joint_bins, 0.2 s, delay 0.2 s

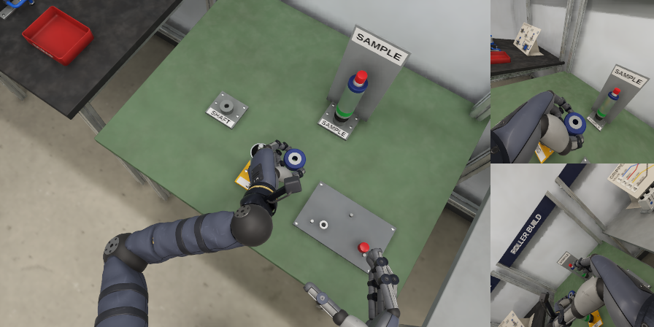R joints 109 18 -89 129 -153 77 7, 455 131 457, 36 93 -10, 92 -37 -13, 96, tips 15 -12 123, 21 106 124, 4 106 125, -13 107 122, -28 104 102. L joints 36 47 -22 119 14 -92 114, 608 335 269, 72 -26 -65, -34 -94 0, 26, tips 15 -18 124, 15 -74 125, 6 -45 63, -10 -42 56, -22 -42 51. Torso joints 636. Camera 321 209 1052, 25 24 -94, 68 -73 0

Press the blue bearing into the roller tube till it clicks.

128 128 128 128 128 128 128 255 128 128 128 128 128 128 128 128 128 128 128 128 128 128 128 117 142 141 125 141 141 125 29 129 127 128 128 128 128 128 128 128 128 128 128 128 128 128 128
